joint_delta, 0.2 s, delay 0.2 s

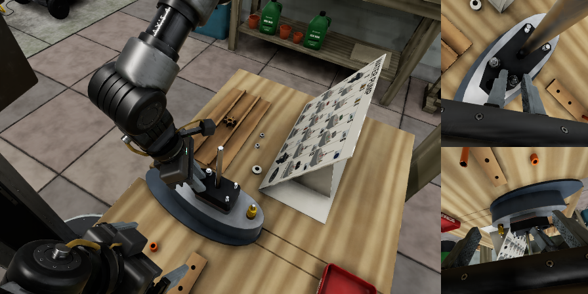R joints 60 22 -59 116 -81 -25 94, 466 -7 992, 17 56 -81, -96 29 0, 110. L joints 101 9 -126 124 -74 -28 47, 473 173 945, 40 16 -90, 38 -93 0, 22. Torso joints 805. Base. Camera 602 -128 1468, -18 61 -77, 94 34 5

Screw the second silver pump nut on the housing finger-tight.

R498499499498502499497500 L517441477447496601683500 T501 B500500500
